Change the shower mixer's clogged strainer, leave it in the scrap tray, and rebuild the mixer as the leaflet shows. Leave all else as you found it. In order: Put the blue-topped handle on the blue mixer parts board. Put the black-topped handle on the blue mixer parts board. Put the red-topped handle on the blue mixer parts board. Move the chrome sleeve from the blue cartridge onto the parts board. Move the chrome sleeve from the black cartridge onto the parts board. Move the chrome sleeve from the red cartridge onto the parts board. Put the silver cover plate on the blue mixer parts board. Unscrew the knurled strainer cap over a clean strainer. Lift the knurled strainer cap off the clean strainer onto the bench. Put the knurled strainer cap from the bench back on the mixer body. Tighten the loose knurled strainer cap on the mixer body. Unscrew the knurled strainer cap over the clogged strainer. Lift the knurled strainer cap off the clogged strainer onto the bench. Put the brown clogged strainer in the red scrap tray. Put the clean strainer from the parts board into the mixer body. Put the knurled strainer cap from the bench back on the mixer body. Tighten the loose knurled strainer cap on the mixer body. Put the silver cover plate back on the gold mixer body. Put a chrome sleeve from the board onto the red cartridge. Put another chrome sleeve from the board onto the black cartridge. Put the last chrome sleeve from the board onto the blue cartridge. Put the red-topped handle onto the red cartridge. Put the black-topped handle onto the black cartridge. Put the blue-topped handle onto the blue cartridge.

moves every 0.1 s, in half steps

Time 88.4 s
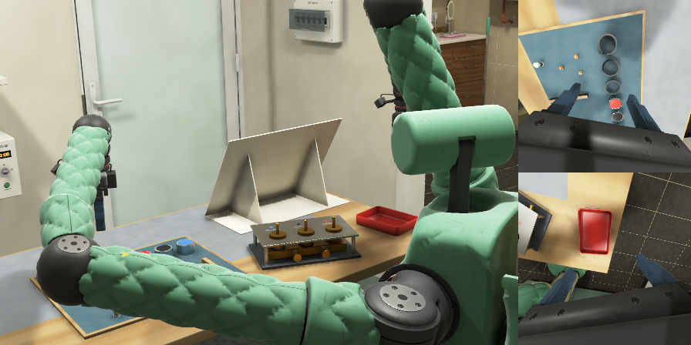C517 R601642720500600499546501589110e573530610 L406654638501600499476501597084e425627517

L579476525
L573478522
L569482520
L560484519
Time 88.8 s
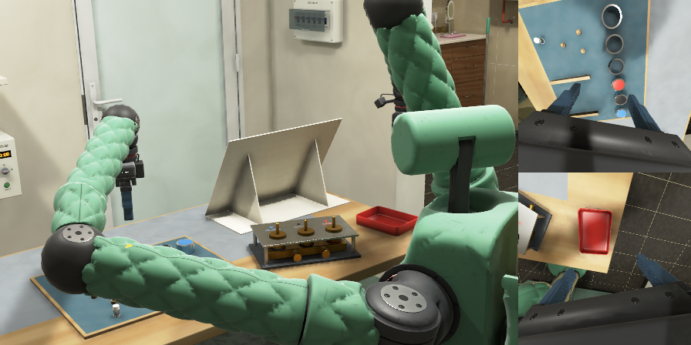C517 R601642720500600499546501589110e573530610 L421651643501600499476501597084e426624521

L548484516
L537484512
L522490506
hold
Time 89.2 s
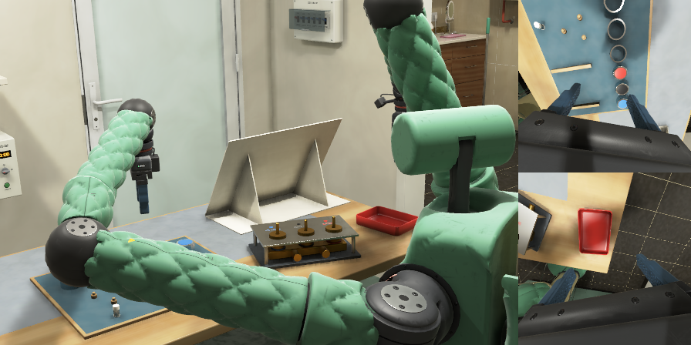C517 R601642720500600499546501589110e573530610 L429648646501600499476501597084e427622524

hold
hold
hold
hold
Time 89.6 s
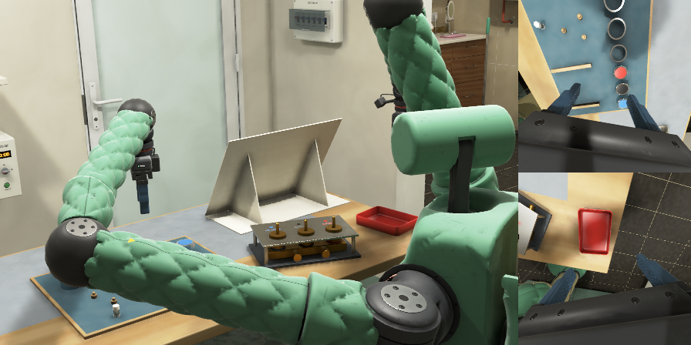C517 R601642720500600499546501589110e573530610 L429648646501600499476501597084e427623524

R506500498
R514502495497504500500
R525504491493508498500
R539506488492514496500e469514529
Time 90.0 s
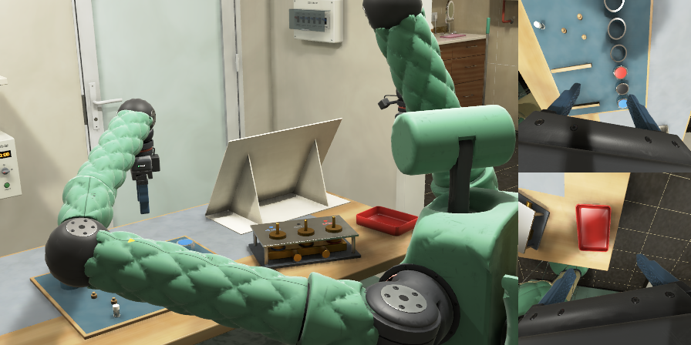C517 R605643719501600496550503587110e573530611 L429648646501600499476501597084e427623524

R549508482488518494500
R557508476485522494500e458522540
R567508469483526491500 Le500500507
R572504462481530489500e447530549
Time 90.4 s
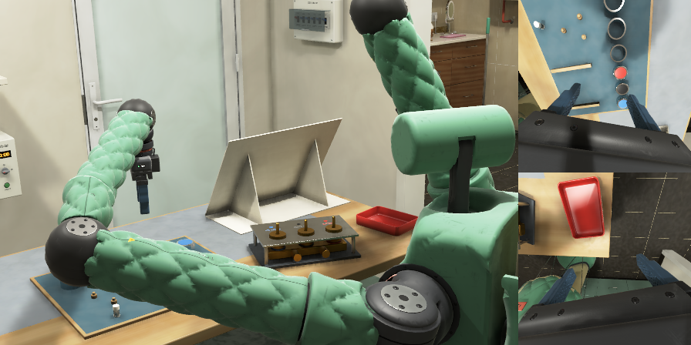C517 R616645713504599485564509576110e567533618 L429648646501600499476501597084e427622524

R578500453481534489500e440534553
R579496445479538489500e437542556
R575490440477542487500e438544557
R572484432477546487500e436550561
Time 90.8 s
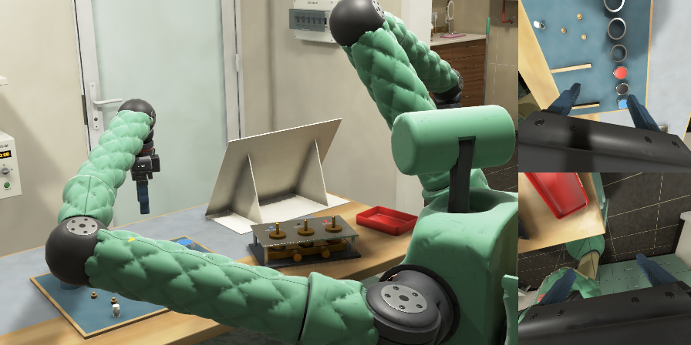C517 R632644701505595469584513553110e557540628 L429648646501600499476501597084e427622523

R566476429479546486500e435552560
R557470423479546486500e434556558
R546464422481548485500e435562557
R536458422481550485500e435566557
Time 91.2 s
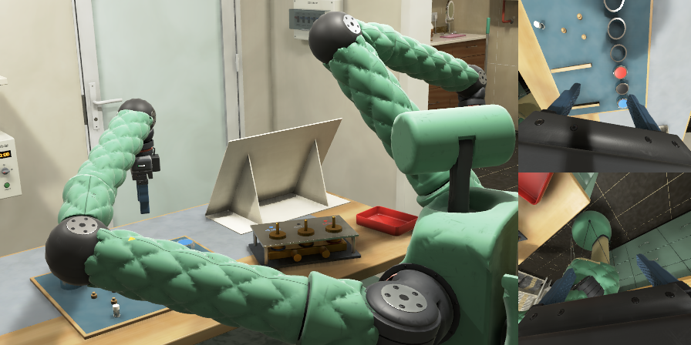C517 R642637685501589455598509520110e546549639 L429648646501600499476501597084e427622523

R525456421483550485500e437570556
R514454423485548487500e439570552
R505454428487548487500e442572549
R496456435489546489500e446572544
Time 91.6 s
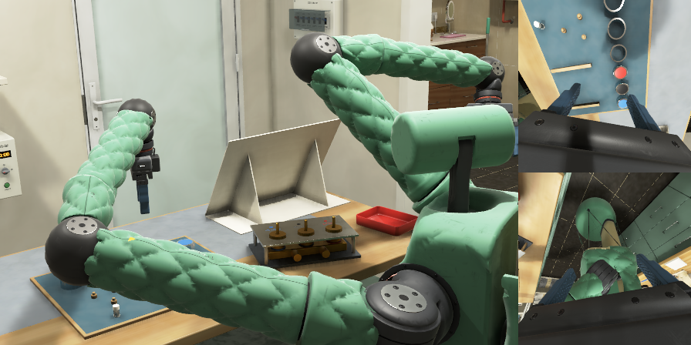C517 R644628670492586449599500484110e536560649 L429648646501600499476501597084e427622523

R487458440491542489500e448572540
R481462446491538489500e451568535
R479466453493536490500e456566531
R478472461497532492500e462562526
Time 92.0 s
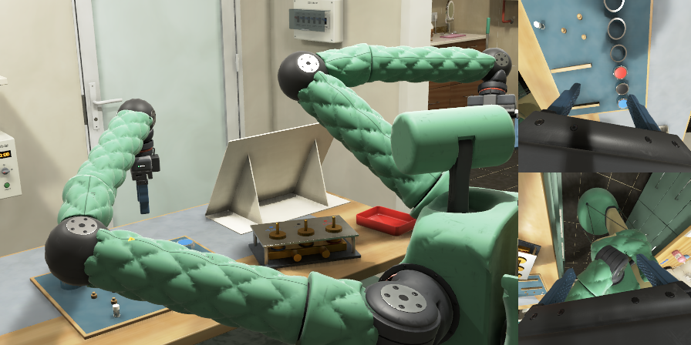C517 R639621660484584449590492458110e529572656 L429648646501600499476501597084e427622523

R477474467498528494500e464558522
R481478472496522495500
R483484478496518495500e473544513
R489488486499512498500
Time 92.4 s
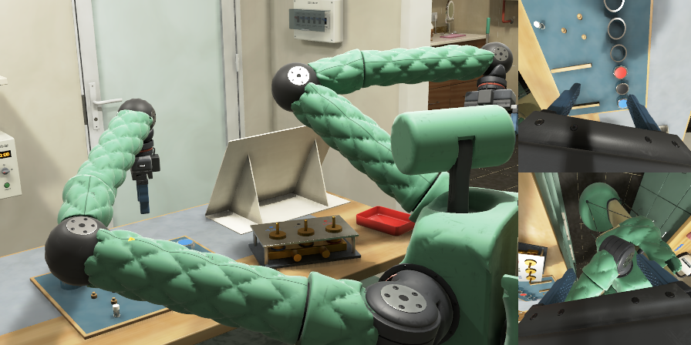C517 R634617654479584451583488445110e525579660 L429648646501600499476501597084e427622523

R494492492499506498500
R499496496
hold
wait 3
R503500500
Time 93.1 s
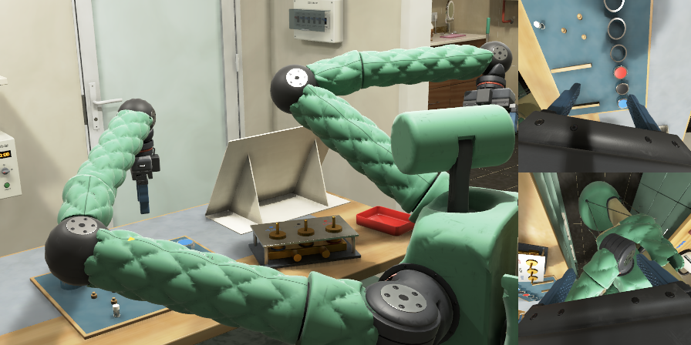C517 R634617654479584450582487444110e524580661 L429648646501600499476501597084e427622523

hold
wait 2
R503498498
R505498496502502499500e488522507
R506496495502504499500
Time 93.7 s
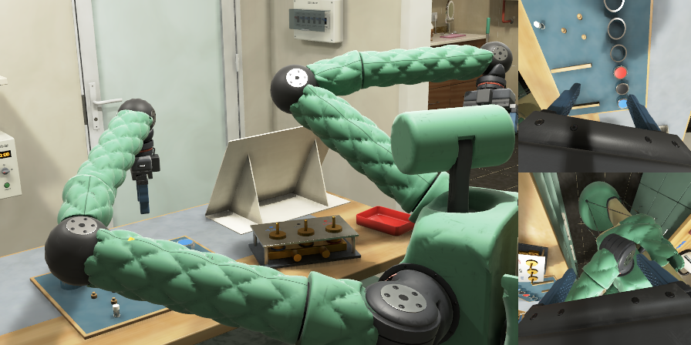C517 R634617654479585451581487443110e525580661 L429648646501600499476501597084e427622523

R508494494502508499500
R508492491503510498500
R511492489505514496500
R513490485505516496500
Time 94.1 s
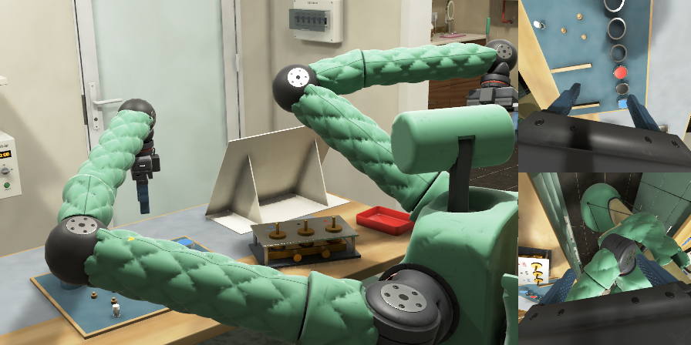C517 R635616652477586454577487437110e526580664 L429648646501600499476501597084e427622523

R515488481506520495500
R519488478508524494500e508516530
R519488475508528494500
R518486474507530492500
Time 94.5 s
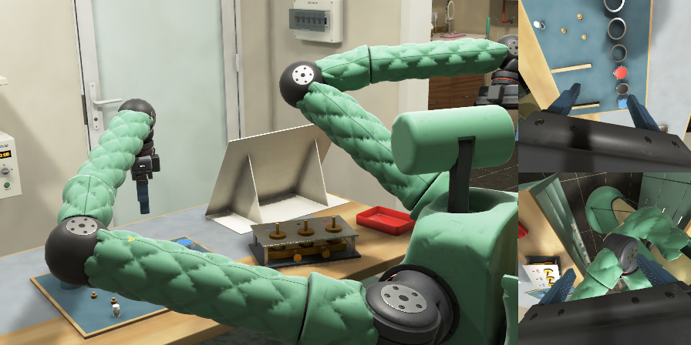C517 R638614648474589463564488424110e531579670 L429648646501600499476501597084e427622523

R517484469507532492500
R517486467508536491500e517514542
R516486465510538490500
R514484462510540490500e522518549
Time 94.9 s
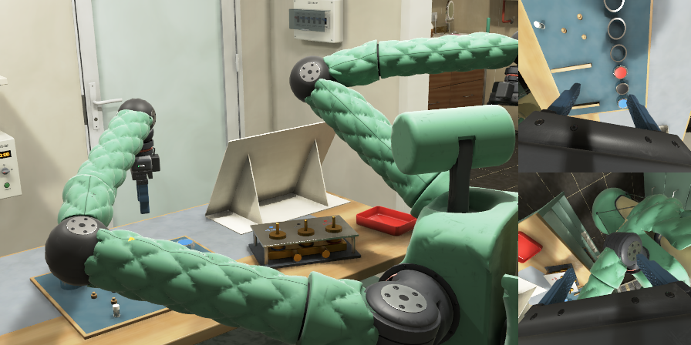C517 R641611642472593476542490410110e537577677 L429648646501600499476501597084e427622523

R511484459510544490500
R510484457510548490500
R506484458509550488500e531520554
R502484456509552488500
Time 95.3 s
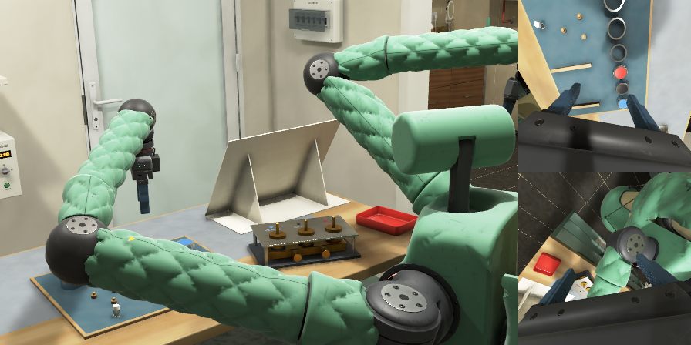C517 R642608634474596493509495400110e547576687 L429648646501600499476501597084e427622523

R498486454510554487500e538526559
R493488455510554487500
R489490456510558487500e545530562
R484490459510560487500e549530563
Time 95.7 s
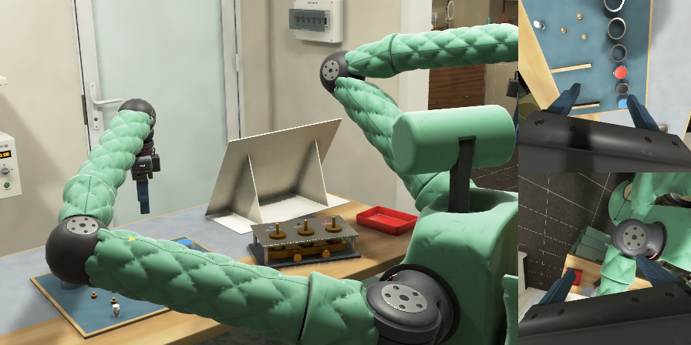C517 R641606626485598510468505405110e558577697 L429648646501600499476501597084e427622523

R481492462512560486500e550532562
R476492465512560486500e553534560
R473494468511562484500e556536560
R469496473512562483500e559538561
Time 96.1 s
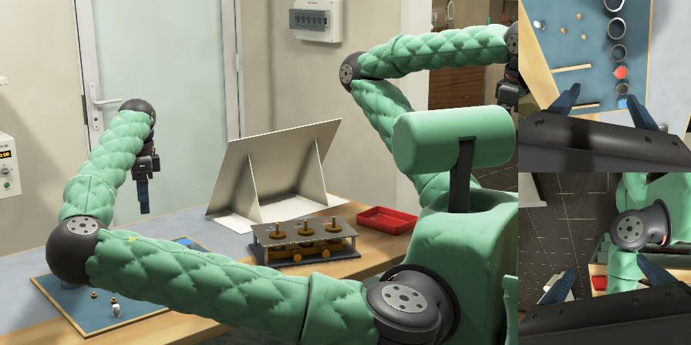C517 R636605620503598522432518429110e572580708 L429648646501600499476501597084e427622523

R465498477514562482500e562540558
R463500481514562482500e565544556
R462502486514562482500e568546556
R462504494513560480500e570546555
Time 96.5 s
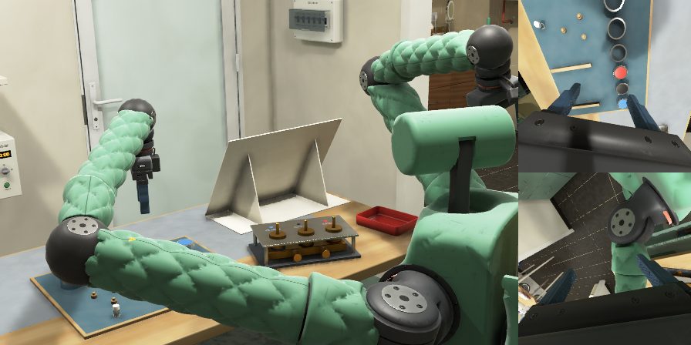C517 R629605616528593525412535467110e587584718 L429648646501600499476501597084e427622523

R460506500514560479500e573548552
R461508505515560476500e575550548
R460512508513556477500e577552544
R456516508509554483500e579548540
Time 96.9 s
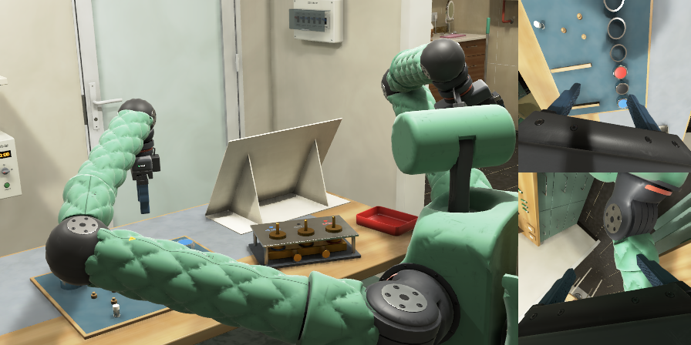C517 R621607618552584516415551509110e603592727 L429648646501600499476501597084e427622523

R445524507506550495500e584544534
R429530509503546510500e589538527
R417536516500544523500e593538522
R411536525499542528500e591536521
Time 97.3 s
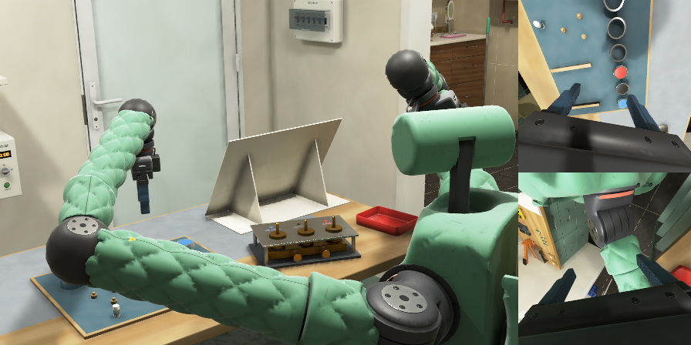C517 R607613621553585499422549539110e621598731 L429648646501600499476501597084e427622523

R414538536500540530500e588536516
R414538546503540530500e588540513
R419534555505538529500e582540508
R423534561503536528500e579542508
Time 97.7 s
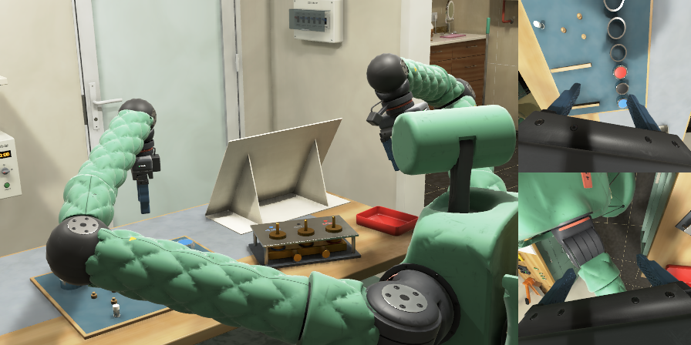C517 R590622630534593488429534561110e640604733 L429648646501600499476501597084e427622523

R430532569505534526500e575542506
R439534572507532525500e571542504
R444534575507532522500e567546502
R451532578509530521500e560544499
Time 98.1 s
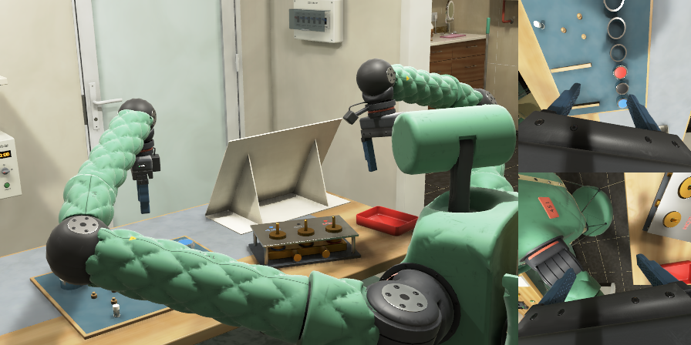C517 R577629645516597484441522578110e655612734 L429648646501600499476501597084e427622523

R457532578507528520500e557544499
R464530575508524517500e552540498
R470530573508522517500
R475530569508520514500e543540497
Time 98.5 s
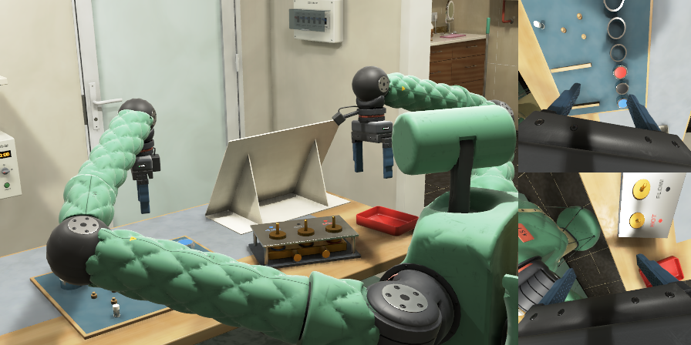C517 R569637661502599487455513588110e666621733 L429648646501600499476501597084e427622523

R479526564507520512500
R485524557509518511500e532528496
R487522553507514510500
R490520546506512508500
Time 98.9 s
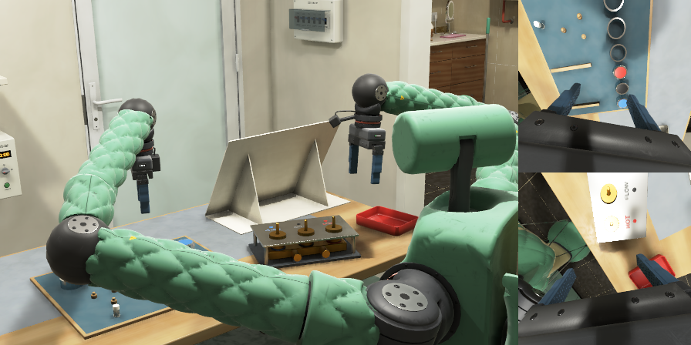C517 R565643674493599491466506594110e674628732 L429648646501600499476501597084e427622523

R492518539505512506500e520522497
R494516535505510506500
R497510525504508505500
R497510520502506503500
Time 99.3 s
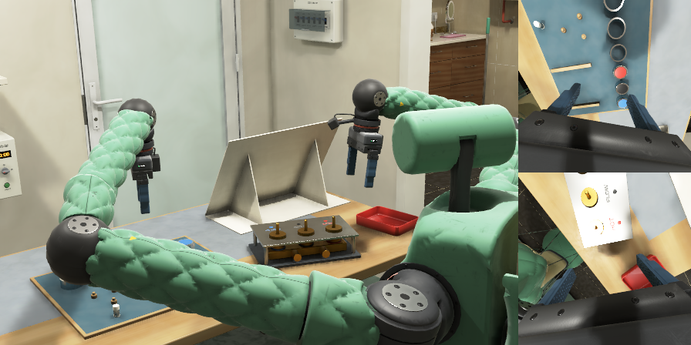C517 R564647682489599494473503596110e679632731 L429648646501600499476501597084e427622523

R500506513502504503500
R499502506
hold
hold
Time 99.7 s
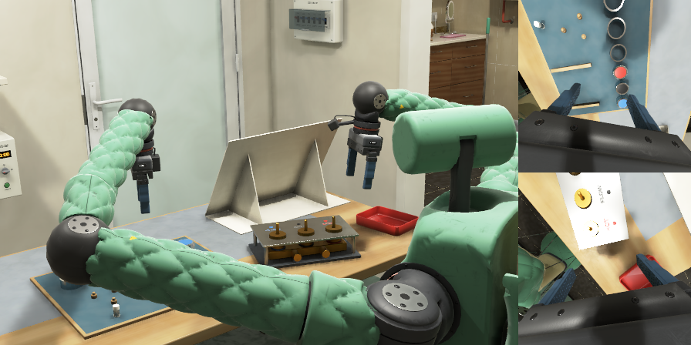C517 R564648684488599495474501597110e680634731 L429648646501600499476501597084e427622523

R500496497
hold
hold
R499494496
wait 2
